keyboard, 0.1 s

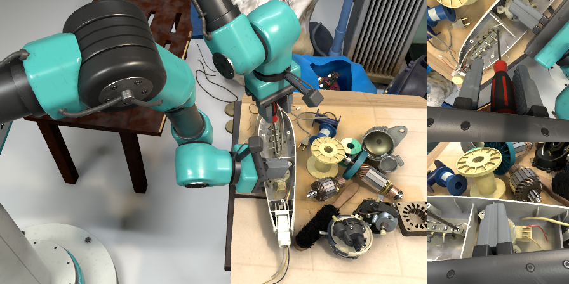R 146 748 541, 96 24 15, 16 -2 -99, 0. L 124 622 600, 16 99 -1, -86 13 -49, 35. Camera 807, 0 77 64, 100 0 0

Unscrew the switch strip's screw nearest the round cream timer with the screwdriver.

L> f1 i1 e9 z11
